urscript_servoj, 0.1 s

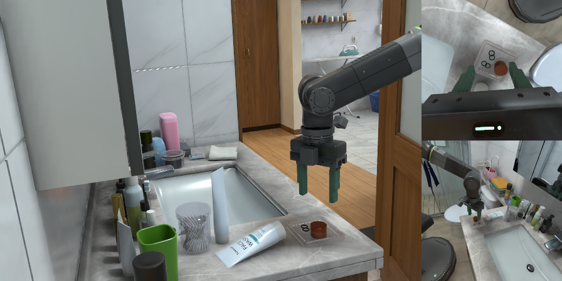R joints 69 34 80 0 65 -54, 185 -497 89, 0 0 -100, 24 97 0, 64. Torso joints 395. Camera 985 -260 440, -82 -52 -26, -52 85 -8
servoj([1.1972, 0.5997, 1.4042, 0.0014, 1.1376, -0.9509])
rq_move(107)
set_torso([0.395])

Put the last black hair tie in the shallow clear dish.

servoj([1.1964, 0.5669, 1.3679, 0.0015, 1.2086, -0.9502])
rq_move(87)
